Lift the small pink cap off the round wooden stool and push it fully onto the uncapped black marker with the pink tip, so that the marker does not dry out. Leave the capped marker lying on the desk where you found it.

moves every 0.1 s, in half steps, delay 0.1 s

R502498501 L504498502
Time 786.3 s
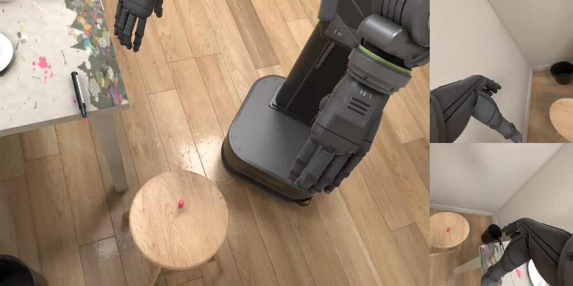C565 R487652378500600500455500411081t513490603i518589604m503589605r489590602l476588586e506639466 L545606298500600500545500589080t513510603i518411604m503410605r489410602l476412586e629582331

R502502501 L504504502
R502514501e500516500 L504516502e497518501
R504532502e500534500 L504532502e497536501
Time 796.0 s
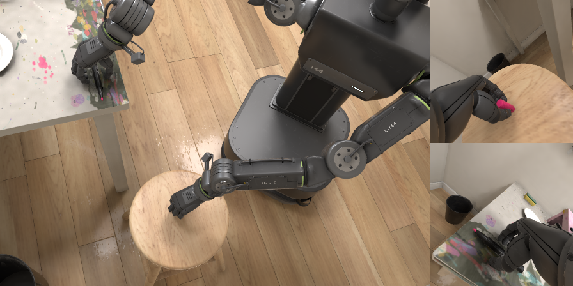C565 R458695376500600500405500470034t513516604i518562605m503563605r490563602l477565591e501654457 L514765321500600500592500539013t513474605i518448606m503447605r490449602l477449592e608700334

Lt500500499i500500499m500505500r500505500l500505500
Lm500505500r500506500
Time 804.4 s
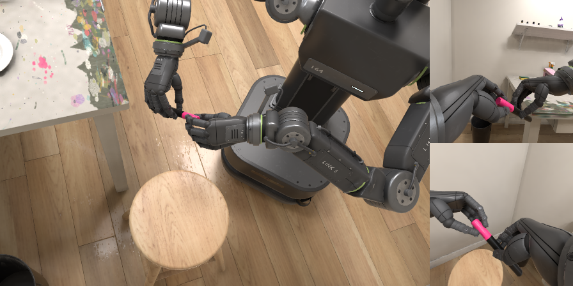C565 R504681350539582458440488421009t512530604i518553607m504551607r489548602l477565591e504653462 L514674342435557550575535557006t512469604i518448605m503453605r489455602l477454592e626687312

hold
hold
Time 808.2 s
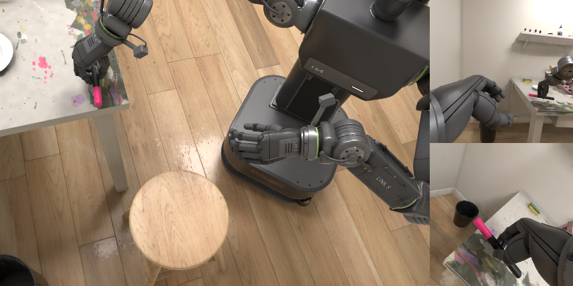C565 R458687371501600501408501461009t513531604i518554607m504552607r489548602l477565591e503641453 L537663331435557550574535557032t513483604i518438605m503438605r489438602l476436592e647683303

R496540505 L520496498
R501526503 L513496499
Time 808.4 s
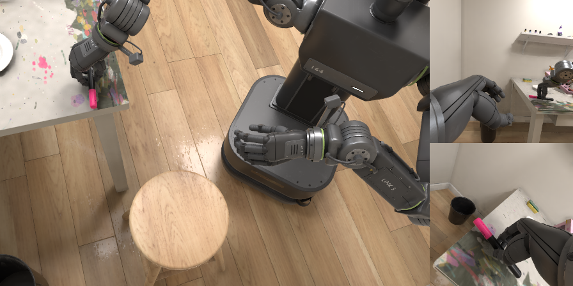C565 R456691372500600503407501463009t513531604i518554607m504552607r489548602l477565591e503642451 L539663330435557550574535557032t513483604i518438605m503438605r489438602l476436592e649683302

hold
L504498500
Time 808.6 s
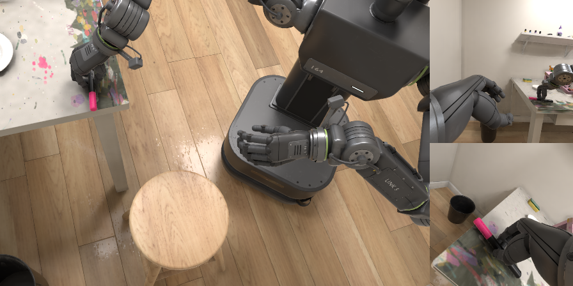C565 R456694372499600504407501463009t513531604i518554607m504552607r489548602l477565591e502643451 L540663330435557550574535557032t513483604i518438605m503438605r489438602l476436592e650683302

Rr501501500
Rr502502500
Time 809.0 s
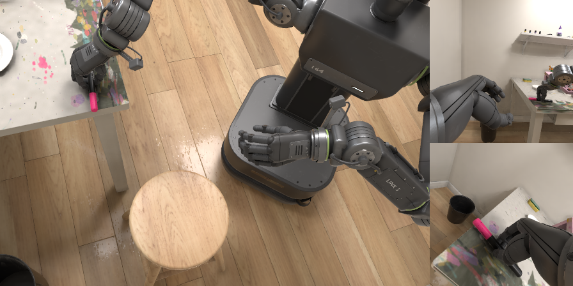C565 R456694372499600504407500463009t513531604i518554607m504552607r490550602l477565591e502643451 L541663330435557550575535557032t513483604i518438605m503438605r489438602l476436592e650683302

Rt500518492i500492498m500492497r500499500
Rt501500500i499500500m500499500
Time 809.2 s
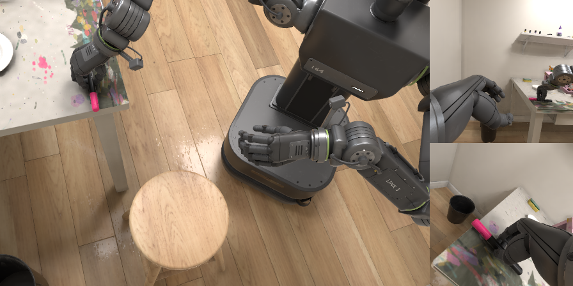C565 R456694372499600504407500463009t512532604i518554607m504553607r491552603l477565591e502643451 L541663330435557550575535557032t513483604i518438605m503438605r489438602l476436592e650683302

R502504501t501499500i500501500m500501500r499500500l500501500
Rt500499500i500502500r499501500l500502500
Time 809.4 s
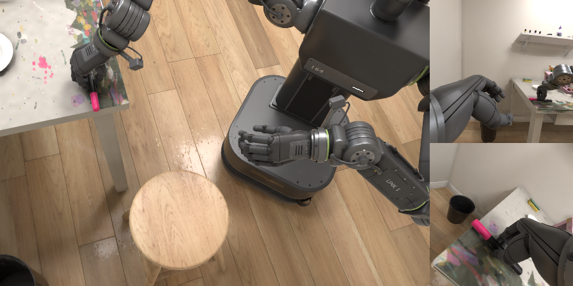C565 R456694372499600504407500463011t512530604i518554607m505553607r490551603l477565591e502643451 L541663330435557550575535557032t513483604i518438605m503438605r489438602l476436592e650683302

Rt500500499i500503500m500503500r500502500l500503500
Rt500499499i500504500m500504500r500503500l500504500
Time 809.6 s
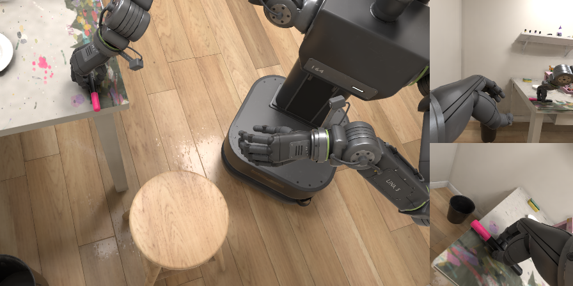C565 R456694372499600504407500463013t512528604i518554607m504553607r490552603l477566591e502643451 L541663330435557550575535557032t513483604i518438605m503438605r489438602l476436592e650683302

Rt500493500i500509499m500509499r500508499l500508500
Rt500485500i500515498m499513498r500512499l500508500
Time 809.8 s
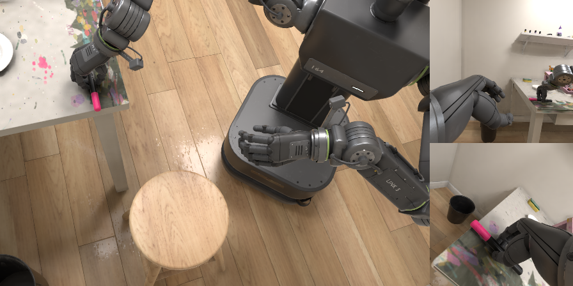C565 R456694372499600503407500463015t512527604i518554606m504554607r490553603l477568592e502643451 L541663330435557550575535557032t513483604i518438605m503438605r489438602l476436592e650683302

Ri500517498m499515498l501506499
R502500501t500492500i500514499m499512498r500507500l501502500
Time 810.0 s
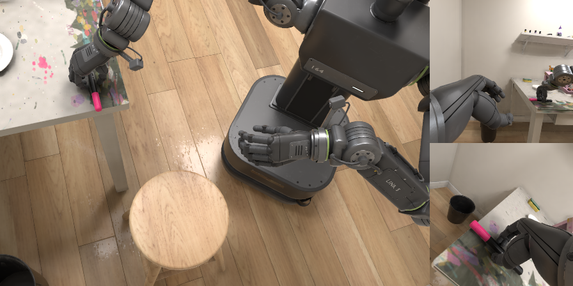C565 R456695372499600504407500463027t512521604i518560605m504561605r490560602l477574592e502643451 L541663330435557550575535557032t513483604i518438605m503438605r489438602l476436592e650683302

Rm499506499r500503500l500501500
Rm500498501l499500500
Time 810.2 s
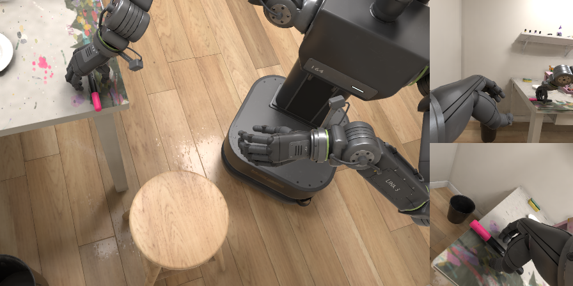C565 R456695372499600504407500463044t512514604i518570604m504570604r490565602l478575592e502643451 L541663330435557550575535557032t513483604i518438605m503438605r489438602l476436592e650683302

Rt501508499i500496501m500498501l499495500
Rt502521495i500486500m500495500l500492500
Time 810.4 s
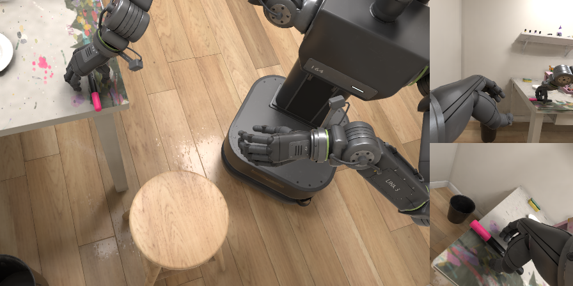C565 R456695372499600504407501463046t512513604i518573604m503571604r490566602l477576591e502643451 L541663330435557550575535557032t513483604i518438605m503438605r489438602l476436592e650683302

Rt504534488i499478498m500491499
Rt503529489i499479497m500490499
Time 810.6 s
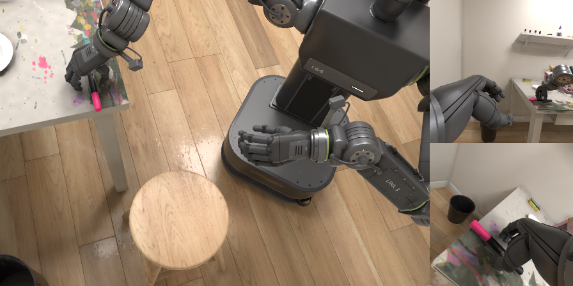C565 R456695372499600504407501463035t513522603i518568605m503569605r490566602l477570592e502643451 L541663330435557550575535557032t513483604i518438605m503438605r489438602l476436592e650683302

R502492501t499480505i500506501m500500501
R502478501t498470506i501508501
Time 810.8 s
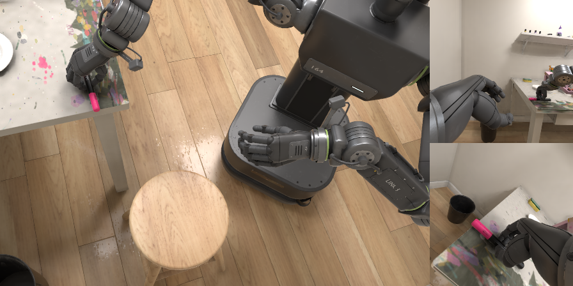C565 R456695372499600504407501463011t514538598i517560604m503562604r490566602l477568591e502643451 L541663330435557550575535557032t513483604i518438605m503438605r489438602l476436592e650683302

R501456503t499467505i501508501
R502430505t499488501i500503500
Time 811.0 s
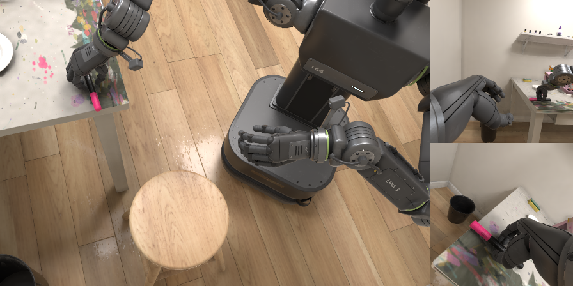C565 R456694372499600504407501463030t513521604i517564605m503564605r490566602l477568591e502643451 L541663330435557550575535557032t513483604i518438605m503438605r489438602l476436592e650683302

R500412511498500499500t500501500i500499500e520458504
R497402516496500498500e528444506
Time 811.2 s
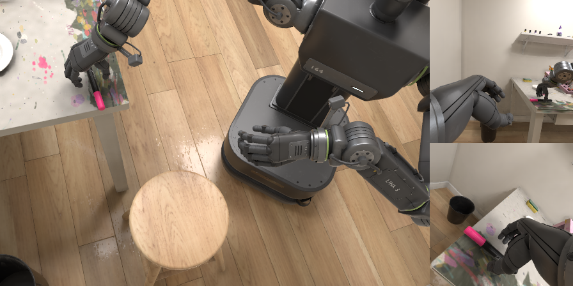C565 R456689372499600504407501463047t512507605i518567605m503566605r490566602l477568591e503641451 L541663330435557550575535557032t513483604i518438605m503438605r489438602l476436592e650683302

R497404523496500498500t500504500e528450510
R496410524496500500500e524462510
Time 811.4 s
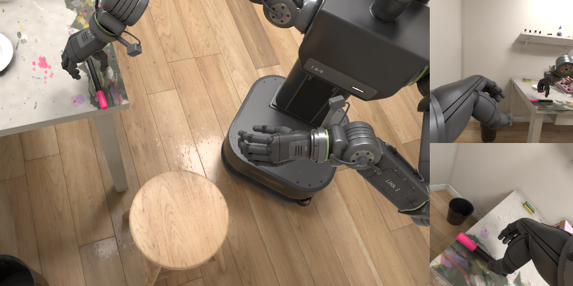C565 R455682373500600503407501463043t512511605i518566605m503566605r490566602l477568591e505637452 L541663330435557550575535557032t513483604i518438605m503438605r489438602l476436592e650683302

R498424521496500500500e518474510
R497444516e515476505
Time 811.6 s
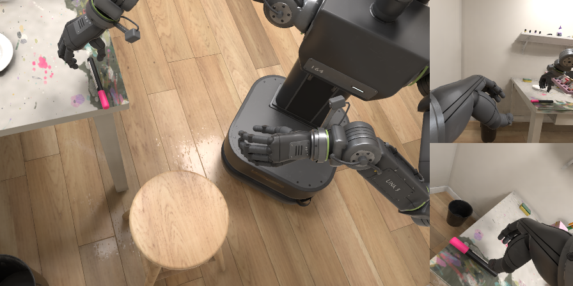C565 R455675375500600502407501463041t512512605i518566605m503566605r490566602l477568591e507634453 L541663330435557550575535557032t513483604i518438605m503438605r489438602l476436592e650683302

R500464511e513480501
R499480506498500499500
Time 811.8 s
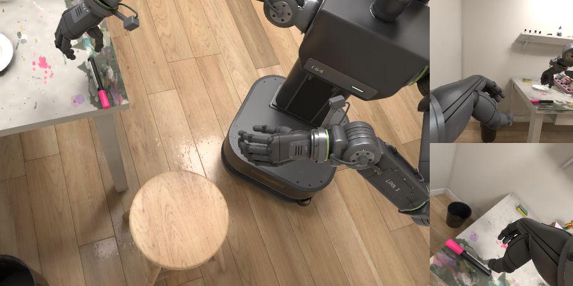C565 R455669376500600500407500463041t512513605i518566605m503566605r490566602l477568591e508632454 L541663330435557550575535557032t513483604i518438605m503438605r489438602l476436592e650683302

R501490503
hold
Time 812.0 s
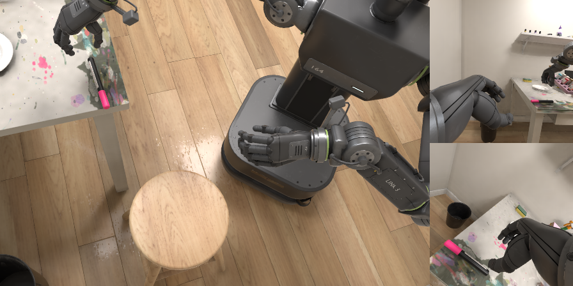C565 R454668377500600500407500463041t512513605i518566605m503566605r490566602l477568591e509631454 L541663330435557550575535557032t513483604i518438605m503438605r489438602l476436592e650683302

hold
hold
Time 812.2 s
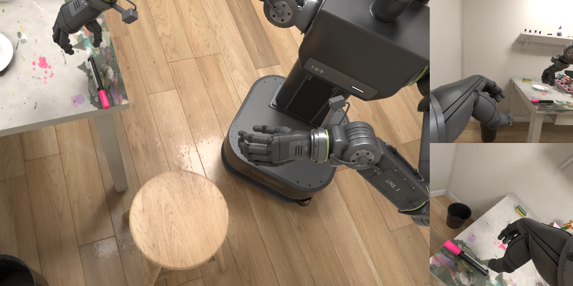C565 R454667377500600500407500463041t512513605i518566605m503566605r490566602l477568591e509631454 L541663330435557550575535557032t513483604i518438605m503438605r489438602l476436592e650683302

hold
hold
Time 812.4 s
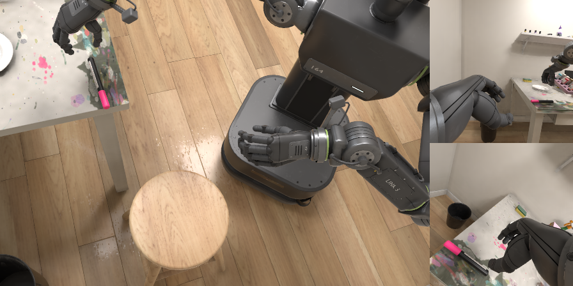C565 R454667377500600500407500463041t512513605i518566605m503566605r490566602l477568591e509631454 L541663330435557550575535557032t513483604i518438605m503438605r489438602l476436592e650683302

hold
hold
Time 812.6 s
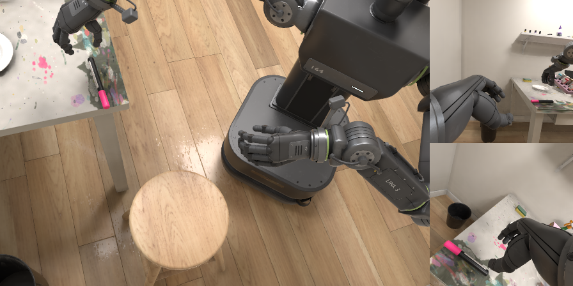C565 R454667377500600500407500463041t512513605i518566605m503566605r490566602l477568591e509631454 L541663330435557550575535557032t513483604i518438605m503438605r489438602l476436592e650683302

hold
hold
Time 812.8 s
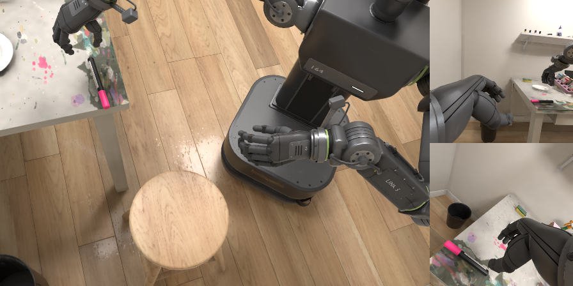C565 R454667377500600500407500463041t512513605i518566605m503566605r490566602l477568591e509631454 L541663330435557550575535557032t513483604i518438605m503438605r489438602l476436592e650683302

hold
hold
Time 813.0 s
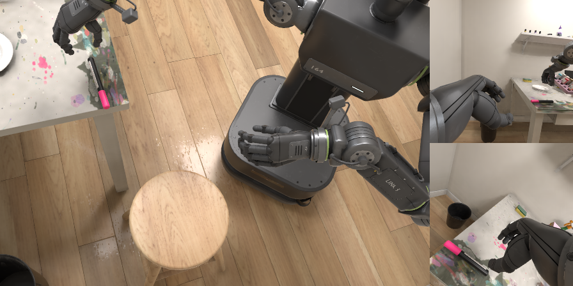C565 R454667377500600500407500463041t512513605i518566605m503566605r490566602l477568591e509631454 L541663330435557550575535557032t513483604i518438605m503438605r489438602l476436592e650683302

hold
hold
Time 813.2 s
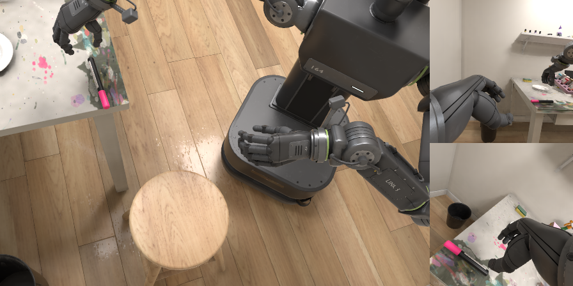C565 R454667377500600500407500463041t512513605i518566605m503566605r490566602l477568591e509631454 L541663330435557550575535557032t513483604i518438605m503438605r489438602l476436592e650683302

hold
hold
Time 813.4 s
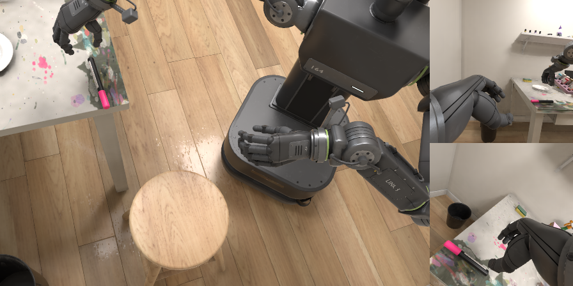C565 R454667377500600500407500463041t512513605i518566605m503566605r490566602l477568591e509631454 L541663330435557550575535557032t513483604i518438605m503438605r489438602l476436592e650683302

done
